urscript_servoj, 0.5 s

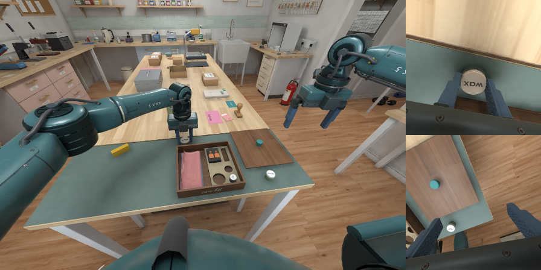R joints 115 72 -102 100 -81 100 -142, 425 -401 165, 0 -1 -100, -19 -98 1, 110. L joints 89 0 -98 51 -86 83 -130, 563 -6 26, 0 0 -100, -1 -100 0, 40. Torso joints 382. Base. Camera 113 -13 438, 75 -12 -66, -16 -99 0
servoj([1.9984, 1.2610, -1.7875, 1.7403, -1.4157, 1.7432, -2.4770]) # right
rq_move(0) # right
servoj([1.5558, 0.0072, -1.7147, 0.8986, -1.4923, 1.4544, -2.2643]) # left
rq_move(162) # left
set_torso([0.382])
set_base([0.000, 0.000, 0.0000])

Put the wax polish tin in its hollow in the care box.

servoj([1.6487, 0.0382, -1.6737, 1.0350, -1.4532, 1.5299, -2.1126]) # left
rq_move(185) # left
